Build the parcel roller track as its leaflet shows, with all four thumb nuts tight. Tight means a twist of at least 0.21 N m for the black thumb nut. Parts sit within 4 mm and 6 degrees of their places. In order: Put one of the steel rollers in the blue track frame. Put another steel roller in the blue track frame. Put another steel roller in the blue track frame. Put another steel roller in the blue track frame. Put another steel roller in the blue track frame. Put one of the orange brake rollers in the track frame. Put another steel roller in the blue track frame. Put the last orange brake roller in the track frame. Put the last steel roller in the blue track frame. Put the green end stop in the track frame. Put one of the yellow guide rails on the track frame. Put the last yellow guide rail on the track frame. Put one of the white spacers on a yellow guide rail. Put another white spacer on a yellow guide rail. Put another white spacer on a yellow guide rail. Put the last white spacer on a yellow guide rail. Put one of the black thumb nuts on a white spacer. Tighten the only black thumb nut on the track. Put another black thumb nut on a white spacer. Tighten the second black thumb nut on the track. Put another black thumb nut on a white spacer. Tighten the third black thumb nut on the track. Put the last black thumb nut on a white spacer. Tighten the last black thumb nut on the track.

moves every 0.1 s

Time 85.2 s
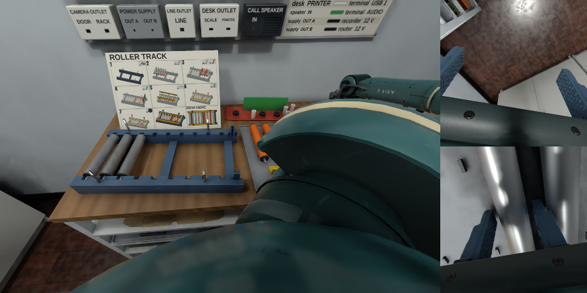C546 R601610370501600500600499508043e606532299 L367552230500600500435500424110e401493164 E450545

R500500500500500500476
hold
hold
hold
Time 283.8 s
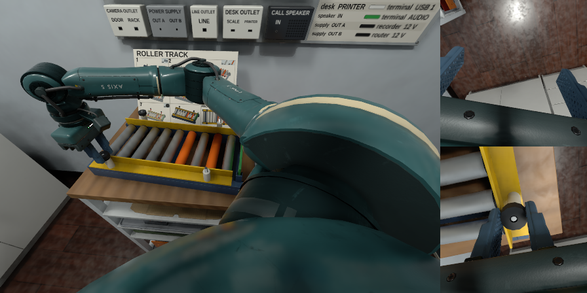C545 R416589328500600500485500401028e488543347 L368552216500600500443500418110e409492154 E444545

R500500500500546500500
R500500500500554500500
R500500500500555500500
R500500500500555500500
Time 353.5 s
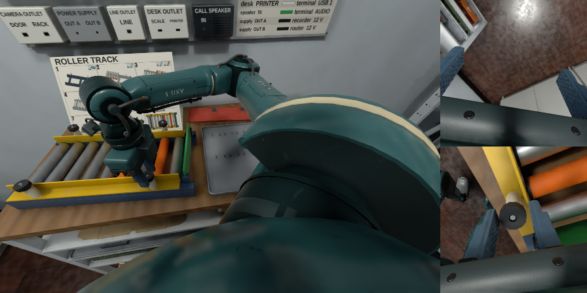C545 R453588311500600500494500600037e512543356 L368551216500600500443500418110e409492154 E444545

R500500500500448500500
R500500500500448500500e500498500
R500500500500447500500
R500500500500448500500
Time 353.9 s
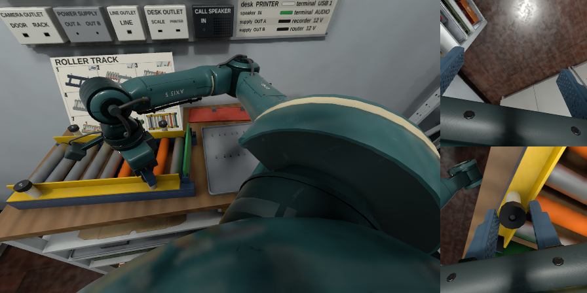C545 R453588310500600500425500566037e512543356 L368552216500600500443500418110e409492154 E444545

R500500500500448500500
R500500500500448500500
R500500500500448500500
R500500500500448500500
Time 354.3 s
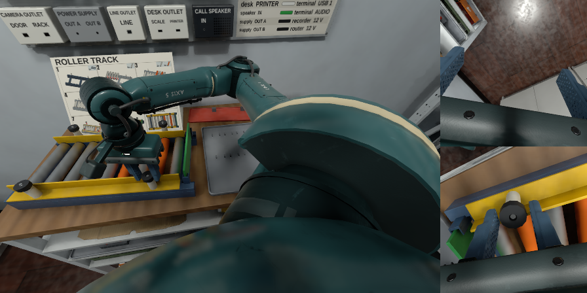C545 R453588310500600500400500502037e512544356 L368552216500600500443500418110e409492154 E444545

R500500500500447500500e500498500
R500500500500447500500
R500500500500448500500
R501500500500448500500
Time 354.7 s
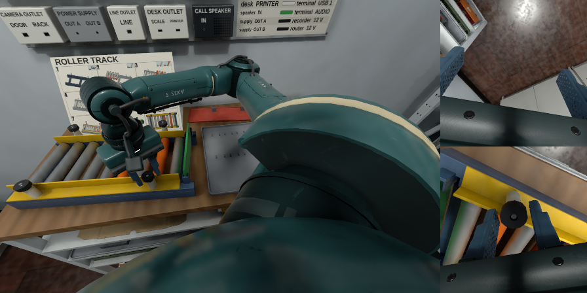C545 R453588310500600500429500430037e512544356 L368551216500600500443500418110e409492154 E444545

R500500500500448500500
R500500500500447500500
R500500500500452500479e500498500
R500500500500473500500
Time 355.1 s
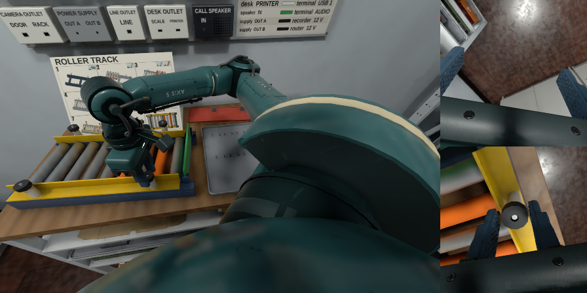C545 R453588310500600500502500400031e512544356 L368551216500600500443500418110e409492154 E444545

R500500500500498500500
R500500501501525500500
R500500501501544499500
R500500501500552500500
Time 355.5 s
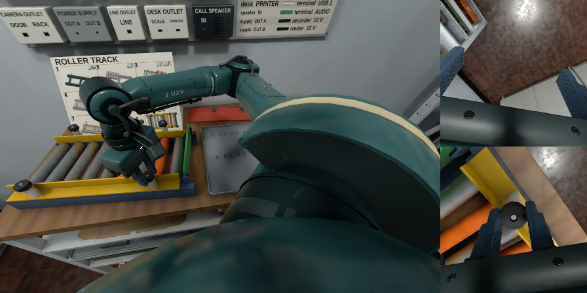C545 R453588310500600500461500408028e512544356 L368551216500600500443500418110e409492154 E444545

R500500501500553500500
R500500501500553500500e500497500
R500500501500553500500
R500500501500553500500
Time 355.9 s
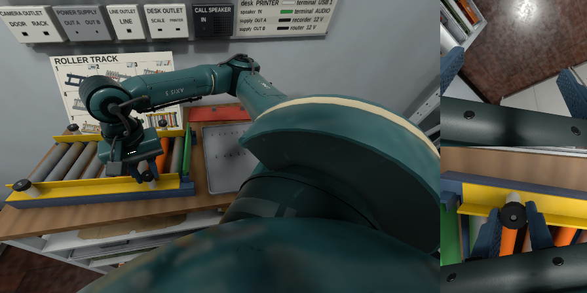C545 R453588310500600500407500464028e512543356 L368551216500600500443500418110e409492154 E444545

R500500501500553500500
R500500501500553500500
R500500501500552500500
R500500501500553500500e499497499
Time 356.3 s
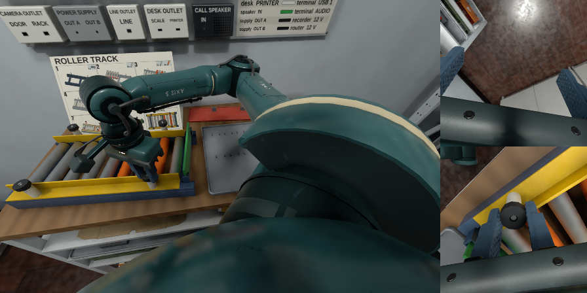C545 R453588310500600500409500541028e512544356 L368551216500600500443500418110e409492154 E444545

R500500501500553500500
R500500501500553500500
R500500501500553499500
R500500501500552500500
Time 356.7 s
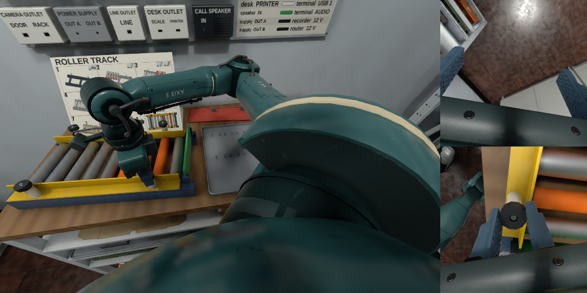C545 R453588310500600500457500590028e512544356 L368552216500600500443500418110e409492154 E444545

R500500501500552500500e500497500
R500500501500553499500
R500500501500553500500
R500500501500552500500
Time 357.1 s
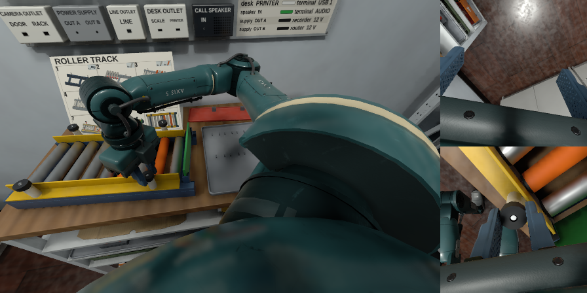C545 R453588311500600500543500590028e512543356 L368551216500600500443500418110e409492154 E444545

R500500501500553500500
R500500501500553500500
R500500501500553500500e500497500
R500500501500553500500
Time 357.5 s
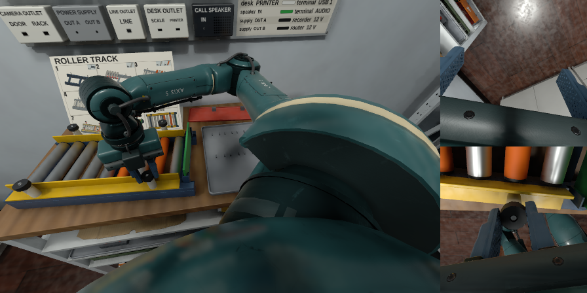C545 R453588311500600500591500541028e512542356 L368551216500600500443500418110e409492154 E444545

R500500501500553500500
R500500501500553500500
R500500501500549500500
R500500501500530500500
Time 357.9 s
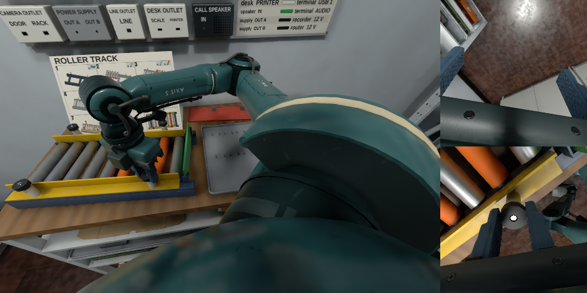C545 R453588310500600500592500460028e512542356 L368551216500600500443500418110e409492154 E444545

R500500501500510500500
R500500501500502500500
hold
hold
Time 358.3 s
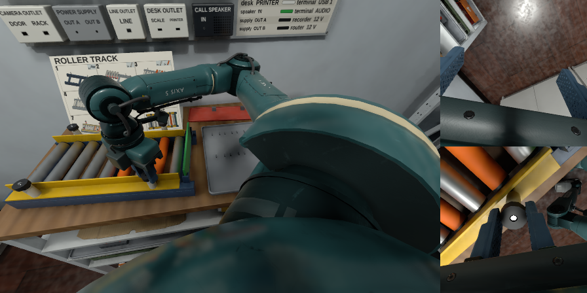C545 R453588310500600500590500456028e512542356 L368551216500600500443500418110e409492154 E444545

R500500501500496500514
R500500501500490500509
R500500500500473500500
R500500500500456500500
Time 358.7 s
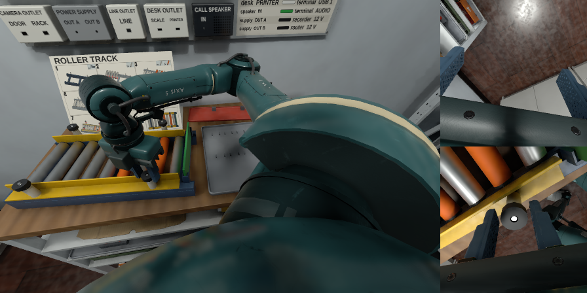C545 R453588311500600500597500475037e512543356 L368551216500600500443500418110e409492154 E444545

R500500500500449500500e500497500
R500500500500448500500
R500500499500448500500
R500500499500447500500
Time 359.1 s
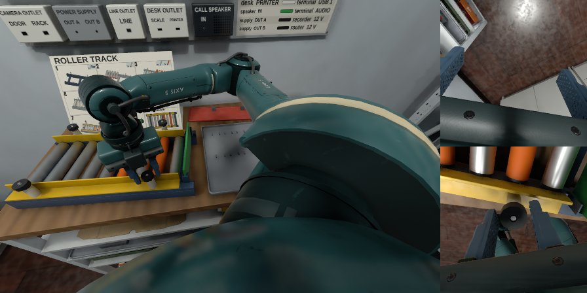C545 R453588311500600500581500559037e512542356 L368551216500600500443500418110e409492154 E444545

R500500500500447500500
R500500500500448500500
R500500500500448500500e500498500
R500500500500448500500
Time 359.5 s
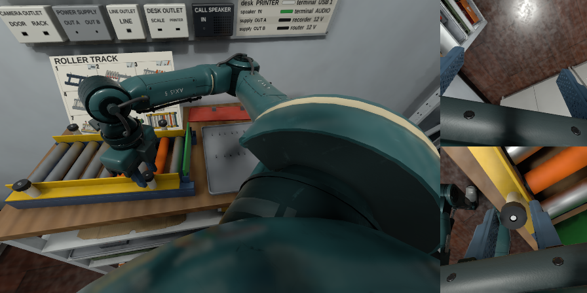C545 R453588311500600500515500599037e512543356 L368551216500600500443500418110e409492154 E444545

R500500500500448500500
R500500500500447500500
R500500500500447500500
R500500500500448500500
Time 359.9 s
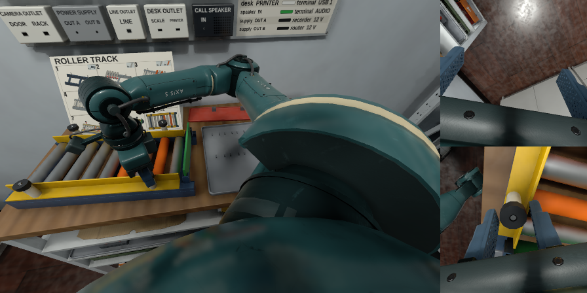C545 R453588310500600500439500579037e512543356 L368551216500600500443500418110e409492154 E444545

R500500500500448500500e500498500
R500500500500447500500
R500500500499448500500
R500500500499448500500
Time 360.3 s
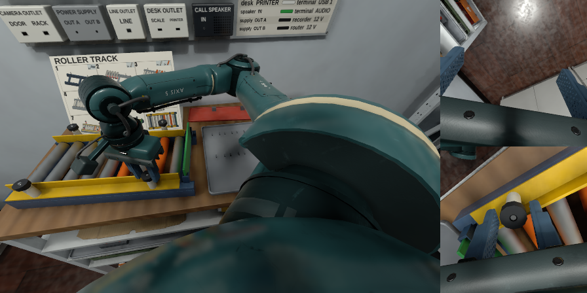C545 R453588310500600500401500512037e512543356 L368551216500600500443500418110e409492154 E444545

R500500501500448500500
R500500501501448500500e500497500
R500500500500447500500
R500500499500447500500
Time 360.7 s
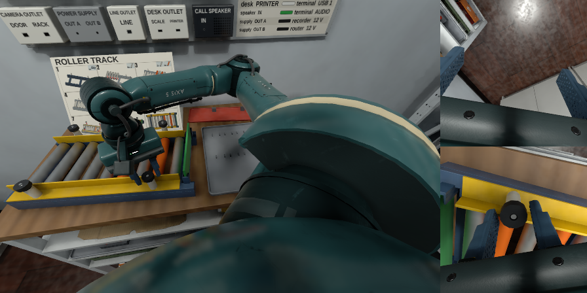C545 R453588310500600500422500437037e512543356 L368551216500600500443500418110e409492154 E444545

R500501500500448500500
R500500500500448500500
R500500500500448500500
R500500500500452500479
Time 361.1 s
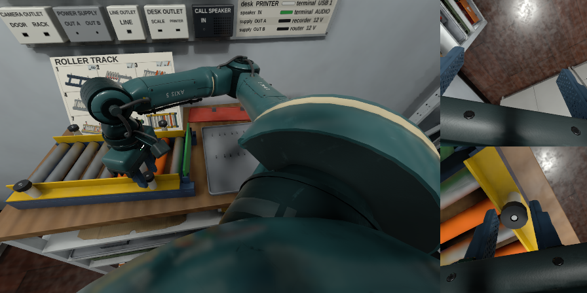C545 R453588310500600500489500401037e512544356 L368551216500600500443500418110e409492154 E444545

R500500500500472500500
R500500500500499500500
R500500500500525500500e500497500
R500500500500544500500
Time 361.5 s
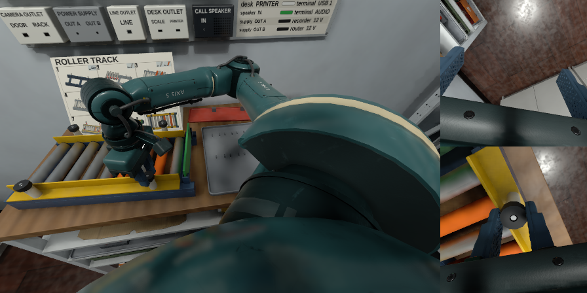C545 R453589310500600500479500402028e512544356 L368551216500600500443500418110e409492154 E444545

R500500501500551500500
R500500501500553500500
R500500501500552500500
R500500500500552499500e500497501
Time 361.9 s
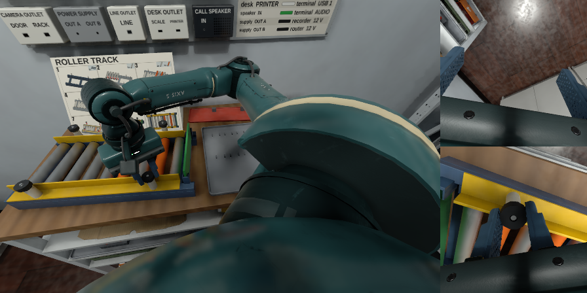C545 R453589310500600500416500446028e512544356 L368552216500600500443500418110e409492154 E444545

R500500500500553500500
R500500500500553500500
R500500500500552500500
R500500500500552500500
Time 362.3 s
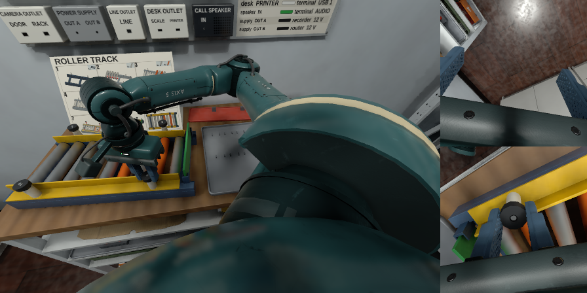C545 R453588310500600500403500523028e512543356 L368551216500600500443500418110e409492154 E444545

R500500501500552500500
R500500501500553500500
R500500501500553500500e500497500
R500500500500552500500
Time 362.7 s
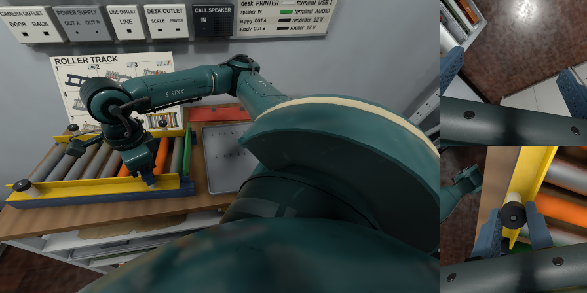C545 R453588310500600500440500580028e512543356 L368551216500600500443500418110e409492154 E444545

R500500500500553500500
R500500500500553500500
R500500500500552500500
R500500500500553500500
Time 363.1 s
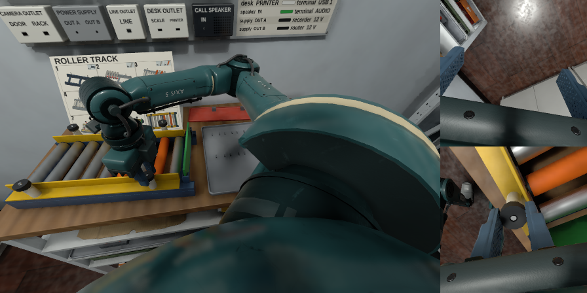C545 R453588311500600500525500597028e512543356 L368551216500600500443500418110e409492154 E444545

R500500500500553500500e500498500
R500500501500553500500
R500500501500552500500
R500500501500552500500
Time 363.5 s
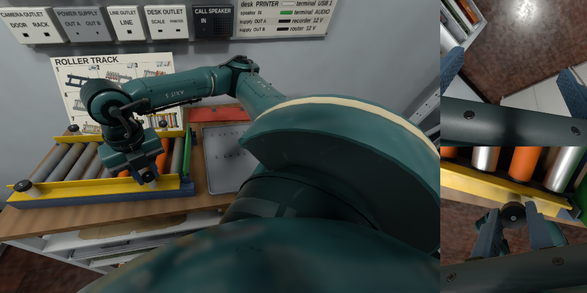C545 R453589311500600500587500550028e512544356 L368551216500600500443500418110e409492154 E444545

R500500501500553500500e500497500
R500500501500553500500
R500500501500553500500
R500500501500549500500
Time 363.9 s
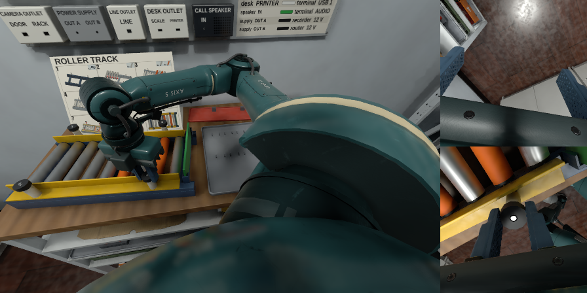C545 R453588310500600500596500473028e512543356 L368551216500600500443500418110e409492154 E444545

R500500501500530500500
R500500501500511500500
hold
hold
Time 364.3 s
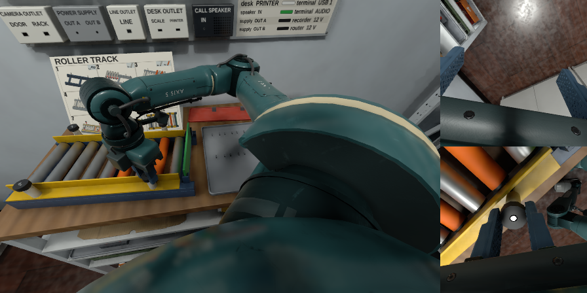C545 R453588310500600500590500456028e512543356 L368551216500600500443500418110e409492154 E444545

R500500501500496500514
R500500501500490500509
R500500500500472500500
R500500500500454500500
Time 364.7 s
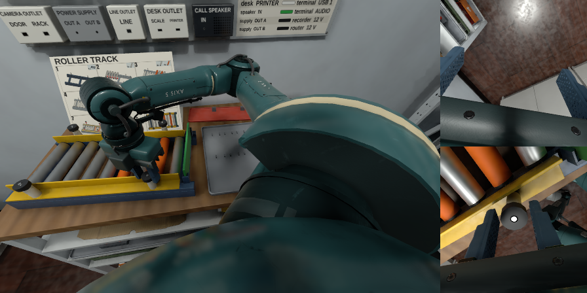C545 R453588311500600500599500485037e512543356 L368551216500600500443500418110e409492154 E444545

R500500500500446500500
R500500500500445500500e500498500
R500500500500445500500
R500500500500445500500
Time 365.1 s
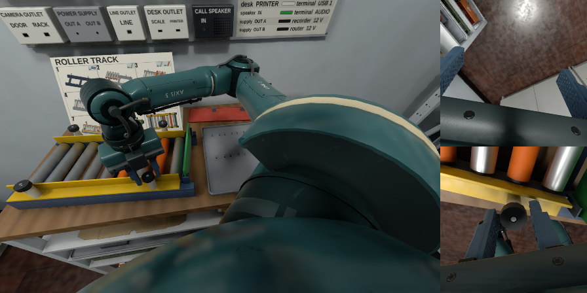C545 R453589311500600500584500554037e512543356 L368551216500600500443500418110e409492154 E444545

R500500499500445500500
R500500500500445501500
R500500500500445500500
R500500500500445500500e500498500
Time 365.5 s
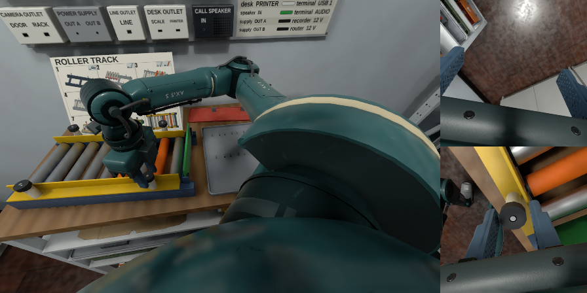C545 R453589311500600500505500600037e512544356 L368551216500600500443500418110e409492154 E444545

R500500499500446500500
R500500500500445500500
R500500500500445500500
R500500500500445500500
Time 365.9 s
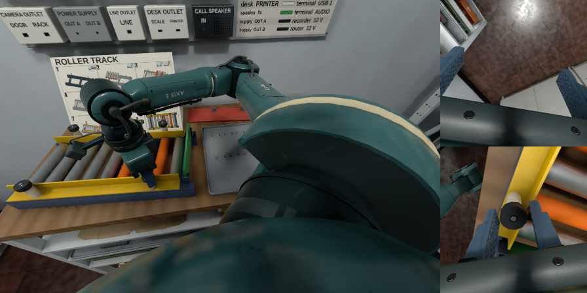C545 R453589310500600500430500571037e512544356 L368551216500600500443500418110e409492154 E444545

R500500500500445500500
R500500500500445500500e500497500
R500500500500445500500
R500500500500444500500
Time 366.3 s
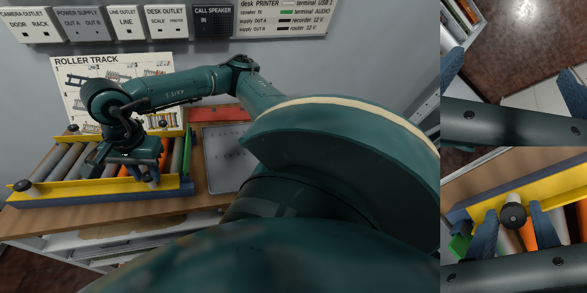C545 R453588310499600500400499496037e512543356 L368551216500600500443500418110e409492154 E444545

R500500500500445499500
R500500500500444499500
R500500500500445500500
R500500500500445500500
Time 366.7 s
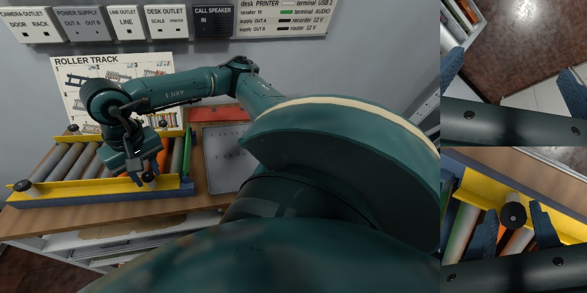C545 R453589310500600500429500429037e512544356 L368551216500600500443500418110e409492154 E444545

R500500500500445500500e500498500
R500500500500445500500
R501500500500445500500
R500500500500449500479
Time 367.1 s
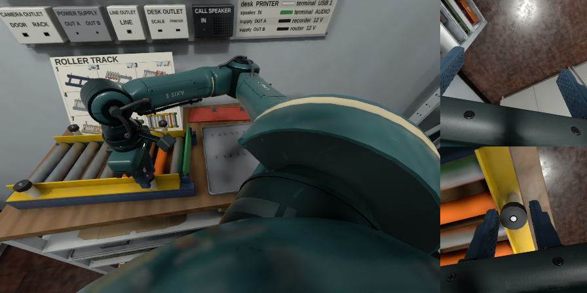C545 R453589310500600500505500400037e512544356 L368551216500600500443500418110e409492154 E444545

R500500500500471500500
R500500500500498500500
R500500500500525500500
R500500500500546500500e501497501
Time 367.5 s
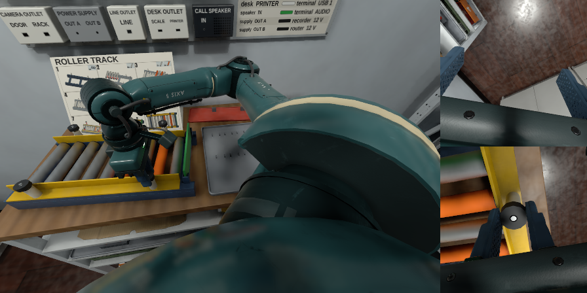C545 R453589310500600500504500400028e512544356 L368551216500600500443500418110e409492154 E444545

R500500500500554500500
R500500500500555500500
R500500500500556500500
R500500500500555500500
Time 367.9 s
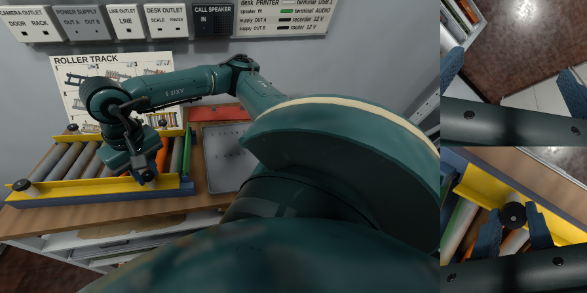C545 R453588310500600500428500430028e512543356 L368550216500600500443500418110e409492154 E444545

R500500500500555500500
R500500500500555500500
R500500500500555500500e500497500
R500500500500555500500
